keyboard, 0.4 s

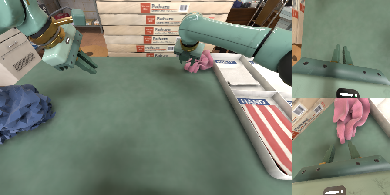R 199 317 522, 24 87 43, 88 -1 -48, 42. L -175 223 329, 34 88 32, 0 34 -94, 10. Base. Head 0 48. Camera 1206, 0 74 67, 100 0 0

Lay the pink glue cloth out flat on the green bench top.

R> d4 f9 w7 z5
